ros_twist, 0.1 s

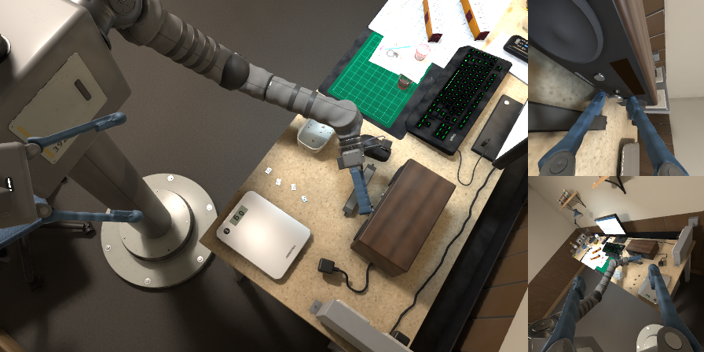R 352 -63 572, 55 71 -45, 57 -71 -41, 124. L 721 262 50, 64 -66 -39, -6 -56 83, 43. Camera 625 -154 1092, -17 32 -93, 87 49 1

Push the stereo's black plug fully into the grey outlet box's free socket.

right_twist: {linear: {x: 0.000, y: 0.000, z: 0.000}, angular: {x: 0.00, y: 0.00, z: 0.00}}
right_gripper: {position: 0.124}
left_twist: {linear: {x: -0.105, y: -0.008, z: 0.087}, angular: {x: 0.32, y: -0.22, z: -0.09}}
left_gripper: {position: 0.070}
